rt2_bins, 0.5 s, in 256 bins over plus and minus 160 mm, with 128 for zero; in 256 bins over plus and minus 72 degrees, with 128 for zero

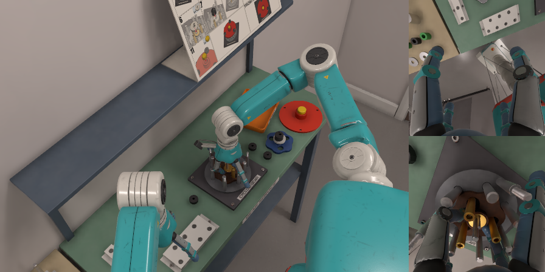R 379 -402 43, 0 0 -100, -60 -80 0, 29, tips 0 -20 122, 93 0 111, 0 22 122, -90 0 114. L 419 17 322, 0 0 -100, 0 -100 0, 126, tips 0 73 123, 73 0 123, 0 -73 123, -73 0 123. Camera 197 328 1100, 21 -61 -77, -96 -27 -5

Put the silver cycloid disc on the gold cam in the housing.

0 128 128 151 128 128 128 228 128 128 128 122 128 132 128 128 128 131 128 130 128 128 128 128 128 128 0 128 128 128 128 128 128 128 128 128 128 128 128
